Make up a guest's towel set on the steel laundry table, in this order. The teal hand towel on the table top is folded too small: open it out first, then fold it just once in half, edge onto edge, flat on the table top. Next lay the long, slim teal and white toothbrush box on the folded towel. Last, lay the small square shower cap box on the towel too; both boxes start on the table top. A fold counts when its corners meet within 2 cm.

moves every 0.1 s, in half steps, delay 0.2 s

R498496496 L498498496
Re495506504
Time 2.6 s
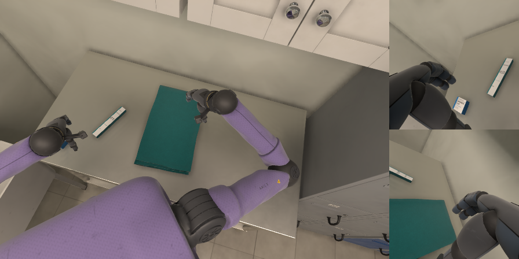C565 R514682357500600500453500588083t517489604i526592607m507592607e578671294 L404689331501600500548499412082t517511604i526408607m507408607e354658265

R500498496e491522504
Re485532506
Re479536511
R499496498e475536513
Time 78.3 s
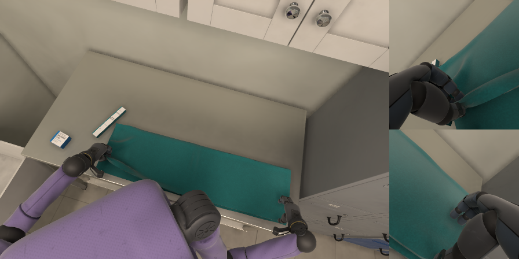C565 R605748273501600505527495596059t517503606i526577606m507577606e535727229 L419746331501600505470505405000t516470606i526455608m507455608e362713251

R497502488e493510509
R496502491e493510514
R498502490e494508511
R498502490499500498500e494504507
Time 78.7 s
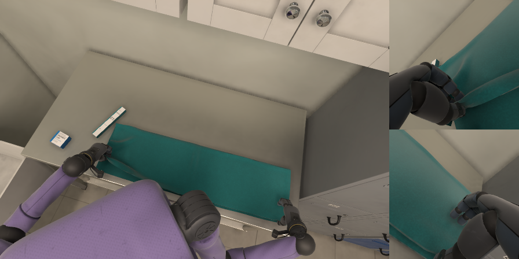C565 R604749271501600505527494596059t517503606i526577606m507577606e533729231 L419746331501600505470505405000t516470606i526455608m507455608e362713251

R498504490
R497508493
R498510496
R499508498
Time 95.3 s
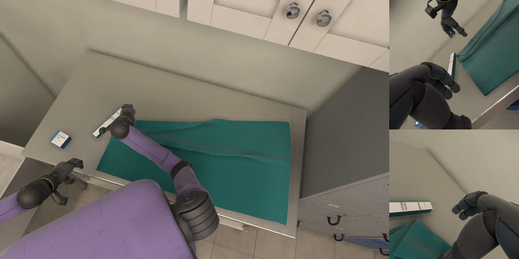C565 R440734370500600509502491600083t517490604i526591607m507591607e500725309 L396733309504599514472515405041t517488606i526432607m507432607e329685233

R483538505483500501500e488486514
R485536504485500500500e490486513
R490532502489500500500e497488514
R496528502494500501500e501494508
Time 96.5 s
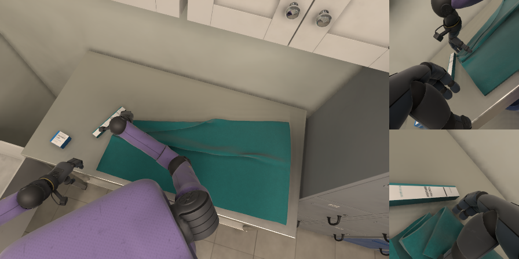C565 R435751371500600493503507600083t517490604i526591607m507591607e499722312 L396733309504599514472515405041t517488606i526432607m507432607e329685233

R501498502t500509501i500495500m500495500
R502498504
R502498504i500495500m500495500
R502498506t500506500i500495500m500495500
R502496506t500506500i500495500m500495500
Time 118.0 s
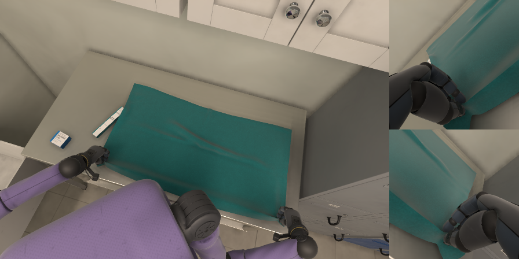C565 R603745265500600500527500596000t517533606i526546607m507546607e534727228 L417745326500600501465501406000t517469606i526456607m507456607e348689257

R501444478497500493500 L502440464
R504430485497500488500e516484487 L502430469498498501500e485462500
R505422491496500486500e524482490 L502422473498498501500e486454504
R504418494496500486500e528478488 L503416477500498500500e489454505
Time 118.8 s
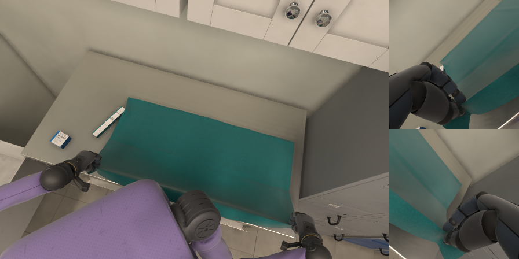C565 R604718260516599495527500596000t517533606i526546607m507546607e542718220 L417717313500600501470501405000t517469606i526456607m507456607e341674256

R503426501497500484500e523454468 L506424498
R503432501496500486500e523452466 L504430498500498500500
R502444499497500488500 L502440499
R502458499499498492500 L502458499
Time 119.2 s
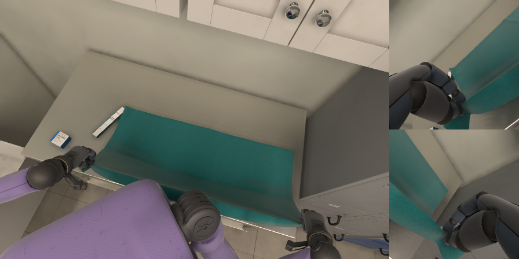C565 R605701260527596492527500596000t517533606i526546607m507546607e548709214 L418701312500600501471501404000t517469606i526456607m507456607e342665258

R501472497498500496500 L502472499
R501486497499500498500
L499494498
hold
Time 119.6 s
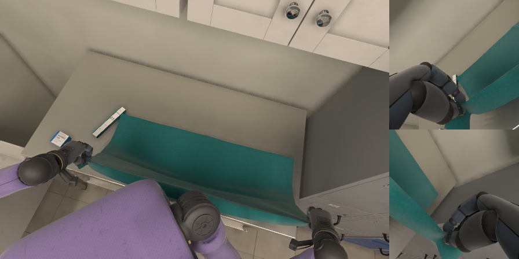C565 R606693260532594490527500596000t517533606i526546607m507546607e551705213 L419693312500600500471501404000t517469606i526456607m507456607e343661259

hold
hold
hold
hold
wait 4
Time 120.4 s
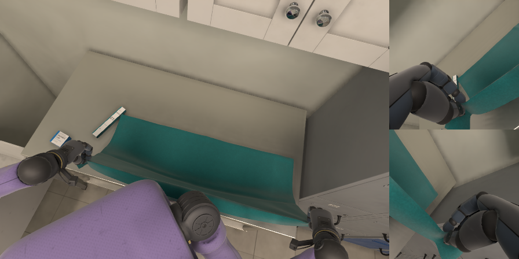C565 R606693260532594491527500596000t517533606i526546607m507546607e551706213 L419693313500600500471500404000t517469606i526456607m507456607e343661259

R498496496 L498496494
R498490494501500497500 L498494490
R499484492 L497490482
R500476489498500496500 L494488472
R499472487498500496500 L492486466
R500480489 L492492471
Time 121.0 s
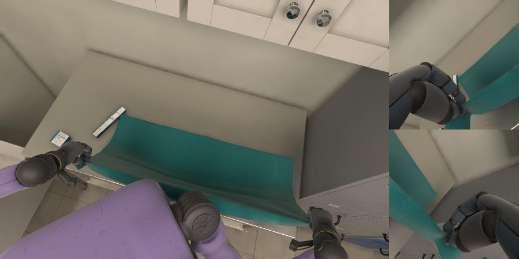C565 R606691260534594491527500596000t517533606i526546607m507546607e551704213 L418692310500600501471501404000t517469606i526456607m507456607e341661258

R501498493 L495502483
R499526498502500504500 L498522496e496504495
R499550503502500510500 L499540509e500518500
R501562508504500514500 L500552515
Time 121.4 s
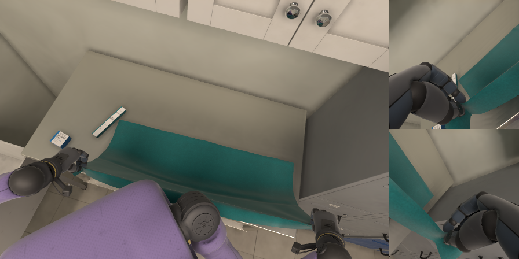C565 R606689258535593490527500596000t517533606i526546607m507546607e550704212 L417692306500600501471501404000t517469606i526456607m507456607e340661256

R504566515504500515500 L501556523
R509556535504500514500e498532531 L507548543502500499500
R516544556503500512500e515524539 L513536560504500498500
R521534574504500509500e527514543 L517530575504500500500
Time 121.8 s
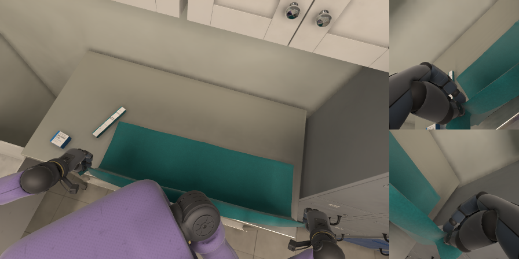C565 R606703262524597493527500596000t517533606i526546607m507546607e548711217 L417703311500600500471500404000t517469606i526456607m507456607e342668258

R522530582503500507500e532512545 L519530583506500499500
R522536582503500507500 L519536583507500497500
R521542580504500509500 L519542579506500498500
R520546576504500509500 L517546575506500499500
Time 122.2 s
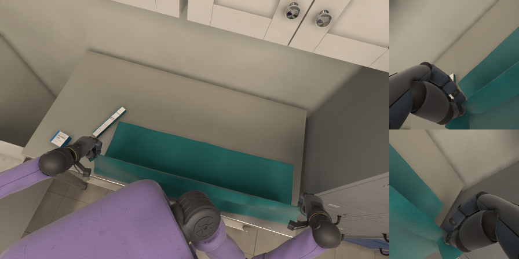C565 R610712279517598495527500596000t517533606i526546607m507546607e554714227 L421711328501600504471504404000t517469606i526456607m507456607e350673265

R520548572503500507500 L518548573508500499500
R518550562503500507500 L514552564
R516552552503500507500 L512552554506500498500
R513554545503500507500 L511554545506500498500e543524514
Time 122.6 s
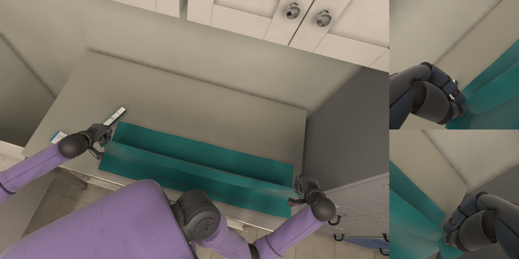C565 R615723296510599497527500596000t517533606i526546607m507546607e558717237 L426722345502600507471508404000t517469606i526456607m507456607e361679270

R512554538503500507500 L508556540
R511552536503500507500 L510554537504500498500
R511550535503500507500 L508550534
R507538525502500506500 L507538525504500500500
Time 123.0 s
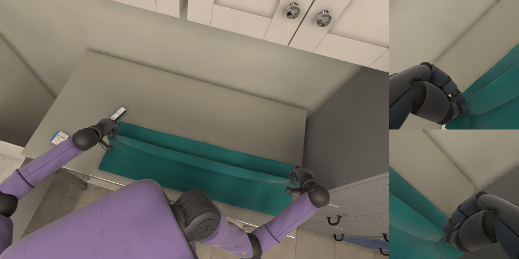C565 R617736306504600499527500596000t517533606i526546607m507546607e559719244 L428735356503600509471510405000t517469606i526456607m507456607e372685273

R504524515502500504500 L504524515
R502510506 L501510506
hold
L498496496
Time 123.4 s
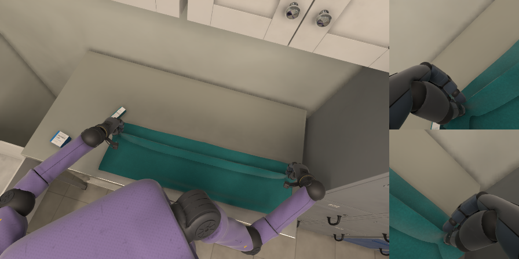C565 R619744312500600500526500596000t517533606i526546607m507546607e559720248 L430743361503599511471512405000t517469606i526456607m507456607e378688274

hold
hold
hold
R500502500 L500502500502500499500
R502508504 L500508504
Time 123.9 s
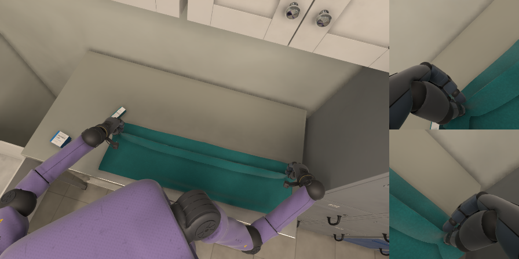C565 R619744312500600500526500596000t517533606i526546607m507546607e559720248 L430743361503599512471512405000t517469606i526456607m507456607e378688274

R502516510 L501518508502500499500
R504520514 L500522511
R505518511 L499518509502500499500
R502510506 L500510504
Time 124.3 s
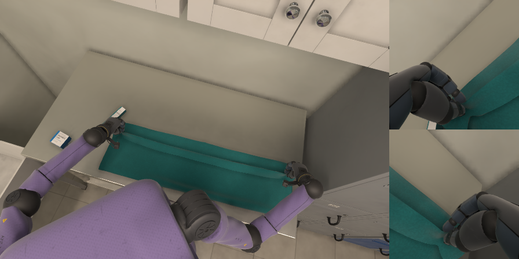C565 R620748314500600500527500596000t517533606i526546607m507546607e559721250 L430747363504599512472513405000t517469606i526456607m507456607e381690274

R501504502 L498504501
L499500498502500499500
hold
R498496496
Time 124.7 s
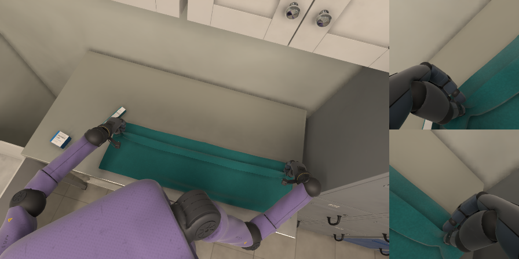C565 R620750316500600500526500596000t517533606i526546607m507546607e559721251 L430749364504599513472514405000t517469606i526456607m507456607e383691274

Rt504533483i500479487 Lt504467483i500520487
R499498498t503522489i500489492m500496496 L499496498t503478490i500511493m500503497
R500498500t501498498i500507499m500511500 L500496500t501501498i500491499m500488500
R502498504t500481500i500520500m500517500 L501496502502500499500t500517499i500481500m500481500
R502498504t500478500i500522500m500521500 L502498504504500500500t500521500i500478500m500482500
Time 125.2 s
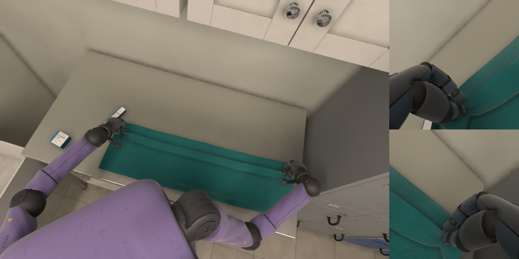C565 R620750316500600500527500596000t517533606i526548606m507548606e559721251 L430749365504599513472514405000t517468606i526454606m507454606e384691274

R500498504t500481500 L502500504t499519500i500483500m500484500
R500498504t500492500i500507500 L501498502504500498500t500508500i500492500m500492500
R502498506t500498500i500501500m500501500 L502496504
R502496506 L502498504504500498500
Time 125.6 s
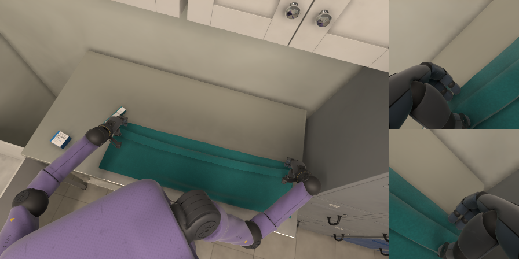C565 R620750317500600500526500596041t517512606i526569606m507569606e560721252 L431750366505599516472517406040t517488605i526432606m507432606e385691274

R502496506 L502498504t500499500
R502496506e501502513 L502496504504500498500
R501490506 L502488506506500498500
R499480509 L502482506506500499500
